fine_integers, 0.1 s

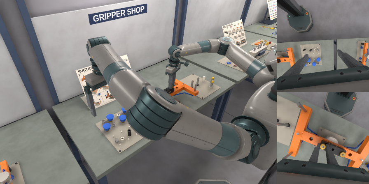R 644 -124 138, 0 0 -100, -17 99 0, 25. L 543 472 376, 0 0 -100, 0 100 0, 128. Base. Camera 9 785 887, 59 -55 -59, -69 -73 -2
64423,-12399,13845,2695,-31281,21,2472,54324,47169,37565,-27,31403,-12,12800,0,0,0

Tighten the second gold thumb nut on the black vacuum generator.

64317,-12415,13177,-4545,-31057,30,4,54351,47183,37569,-25,31410,-24,12800,-7,10,0
